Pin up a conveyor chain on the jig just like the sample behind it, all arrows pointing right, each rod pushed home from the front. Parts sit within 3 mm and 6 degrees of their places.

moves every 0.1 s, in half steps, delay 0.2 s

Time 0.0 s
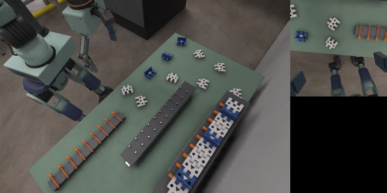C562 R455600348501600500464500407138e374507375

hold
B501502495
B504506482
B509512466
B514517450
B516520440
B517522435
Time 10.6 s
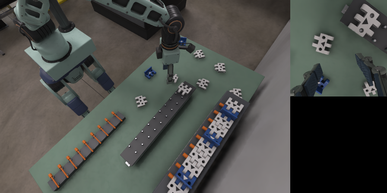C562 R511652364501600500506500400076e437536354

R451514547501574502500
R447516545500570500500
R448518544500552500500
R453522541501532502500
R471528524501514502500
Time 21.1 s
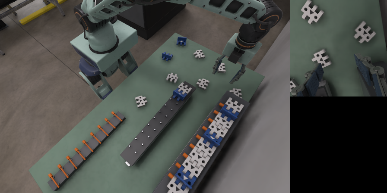C562 R574646353501600500575500434072e492544349

R525510549500524500500
R529524561500544500500
R526526561500558500500
R523526558500560500500
R524526552500554500500
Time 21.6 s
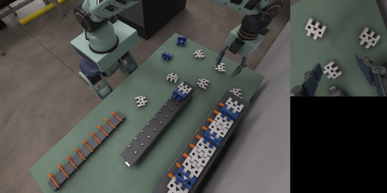C562 R579646364501600500555500417076e497544355

R522532556500558500500
R521536562499562498500
R522538559499554498500
R519536548500538500500e525524526
R513534530502520499500
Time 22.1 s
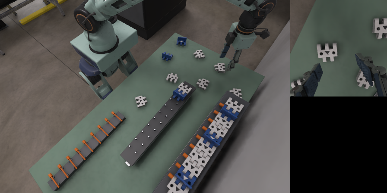C562 R586655380500600499502499400076e507547367

R505532514
R500520503
R497510500
hold
R500500500
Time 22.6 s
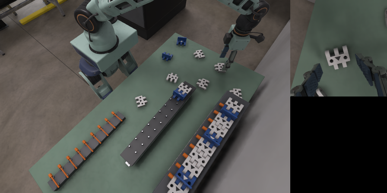C562 R588663386500600500489500401076e511553371

hold
hold
R500512503
R500522503
R498530501
R497532500
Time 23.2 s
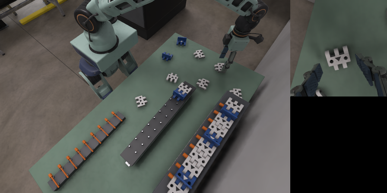C562 R588665386501600500490500401076e512553371

R499530498
R499524498500500500468
R499514498
R500508500
hold
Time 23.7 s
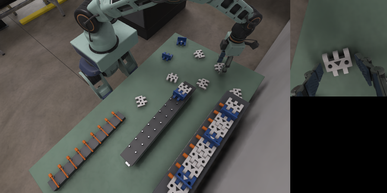C562 R587672386500600500490500401068e514557371

hold
hold
R500476497
R495448494
R472426476500498500500
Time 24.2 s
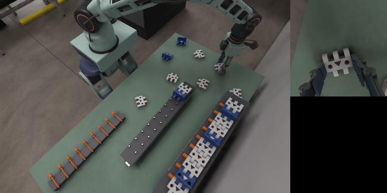C562 R587672386500600500490500401055e514557371

R447422457498492501500
R427436440500480500500
R414454432501468502500e423440448
R409468426500460503500e423454445
R411474422500456503500e424460452
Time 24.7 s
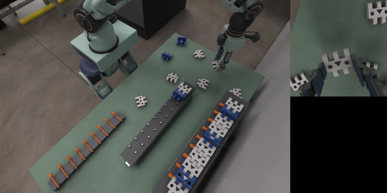C562 R575654376502600499501499400055e501541366

R411476425500454503500e421462459
R407474427500454503500
R412474426500454503500
R416474425501454502500
R413474425501456502500
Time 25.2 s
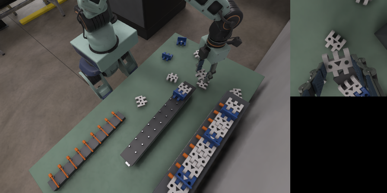C562 R550647355502600499542499409055e479529354

R407476427500458503500
R409486433500466503500
R416502435500476503500e435492484
R434526449501486502500e459506479
R455544467e483514478
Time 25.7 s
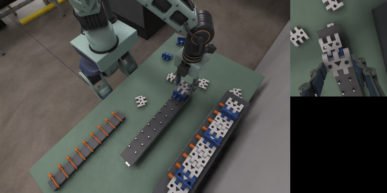C562 R526641336501600500572499431055e456522350

R480546483498500501500e503516480
R494538492
R500524497
hold
R500502500
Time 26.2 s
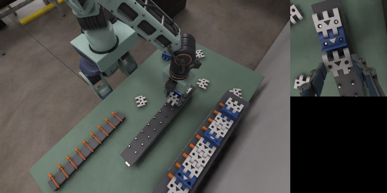C562 R517652329500600500575500434055e451525344

R500500500
hold
hold
R502502503
R506504505
R506506505
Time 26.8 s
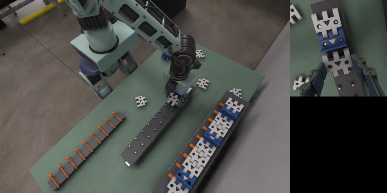C562 R517652329500600500575500434055e452525344

R504506502
R500506503
R497504502
R498510501
R502516499
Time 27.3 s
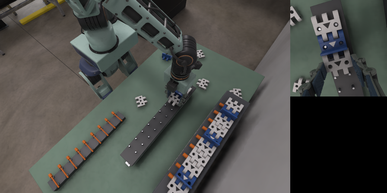C562 R518653330501600500575500434055e453526343

R504516499
R502516499
R502512499
hold
R503502500
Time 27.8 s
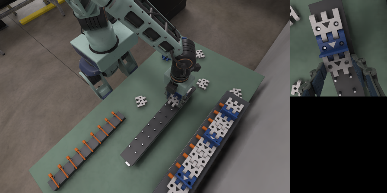C562 R518657330500600500575500433055e455528342

hold
R503502500500500500517
hold
hold
hold
hold
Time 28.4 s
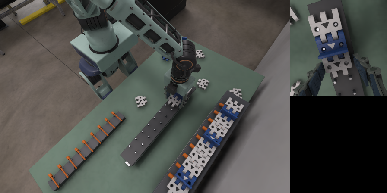C562 R519658330500600500575500434071e455528341

hold
R498474501
R500446507500500500504
R513432528
R529432551500502500500
R545458579500510500500
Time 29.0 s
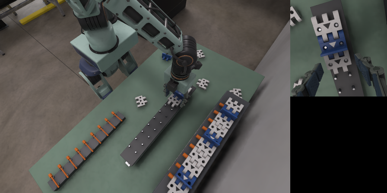C562 R519652331500600500575500433072e453525344

R553484600500516500500
R556504611501522502500e553498527
R555512609503528500500e557504522
R555516603502530499500e562508523
R555520599500530500500e565514526
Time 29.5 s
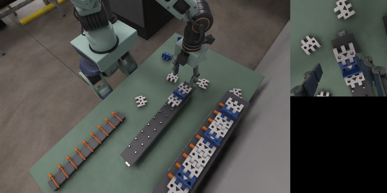C562 R530643353500600500567499425076e460520356

R558520604502530499500e568518531
R561520607502530499500e570520537
R561518607500530497500e571522541
R560518603499528498500
R559522598500526500500
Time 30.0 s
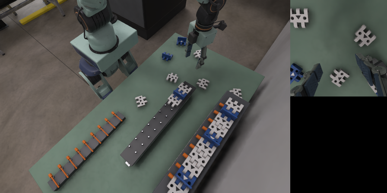C562 R546648381500600500543500410076e480524364

R558530597502522499500
R547536582500514497500
R533538560500506497500
R516538535
R506536511
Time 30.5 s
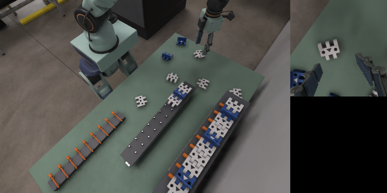C562 R562655408500600499522499402076e499533377

R500524500
R499512498
hold
R500500500
hold
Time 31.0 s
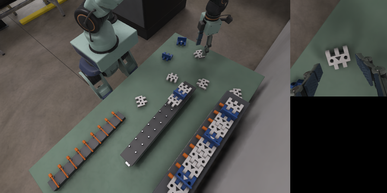C562 R564663412500600500521500402076e504538379

hold
R498510501
R497522500500502500500
R499530498
R500532497
R500530500
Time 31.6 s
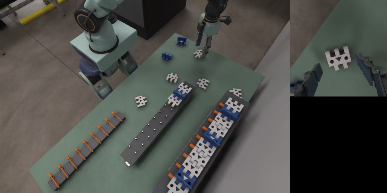C562 R564665412501600500521500402076e505539380

R498526501500500500468
R498516501
R499508498
hold
R500500500
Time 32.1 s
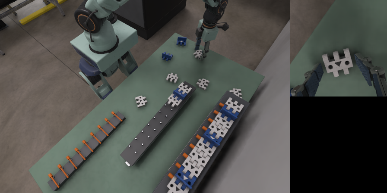C562 R564673412500600500520500402068e508543380

hold
hold
R499474498e487488490
R494448489
R481434464500498500500
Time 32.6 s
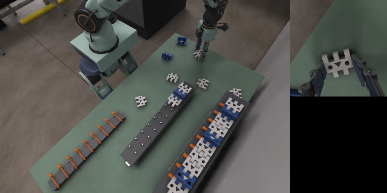C562 R564673412501600500520500402055e508543380

R465436441500496500500
R454450419501488502500
R450466407501482502500
R449474399500478503500
R445476394498474501500e433474448
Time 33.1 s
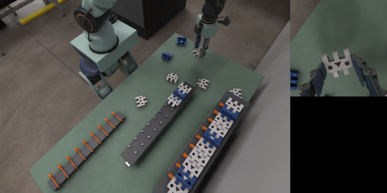C562 R556658400501600500525500403055e495531372

R440476397498474501500e428476451
R438476404501474502500
R441478405500474503500
R445480401498476501500
R444480399498474501500
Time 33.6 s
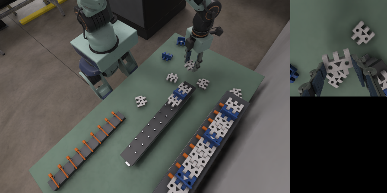C562 R541651373501600500547500412055e475523359

R441478402500474500500
R441478402498474501500
R442480403498476501500e441500475
R445488404500482503500
R447498403501486502500
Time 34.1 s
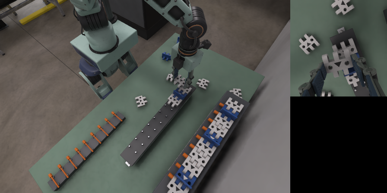C562 R525645345501600500567499426055e456520353

R459516423500492500500
R473532448
R488538474
R497534492
R501522502
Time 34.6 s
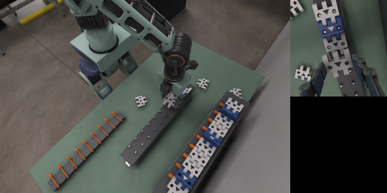C562 R512647323501600501575500434055e446523345

R501512502
R500504500
hold
hold
R501504502
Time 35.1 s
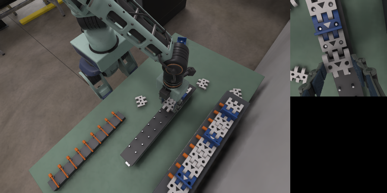C562 R512652322501600501575500434055e447526342

R501508502
R501510502
R500508503
R497506502
R495506504
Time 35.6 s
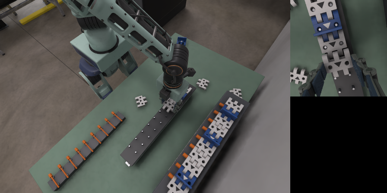C562 R512654323501600501575500434055e448526342

R498508501
R503512498
R503516498
R502516499
hold
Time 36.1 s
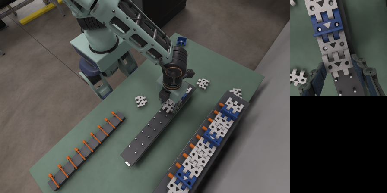C562 R512656323501600500575500434055e449527341

hold
R500502500500500500517
hold
hold
hold
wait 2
